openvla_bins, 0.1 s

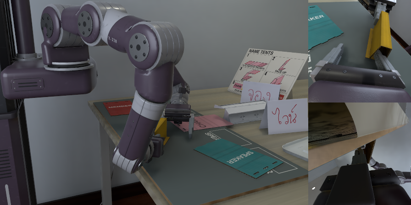R 5 114 865, 28 -6 96, -96 -8 28, 2. L 77 109 986, -14 72 -68, -99 -3 17, 94. Base. Camera 400, 0 -96 -27

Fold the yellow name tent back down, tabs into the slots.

128 127 128 128 128 128 0 128 128 128 128 128 128 255 128 128 128
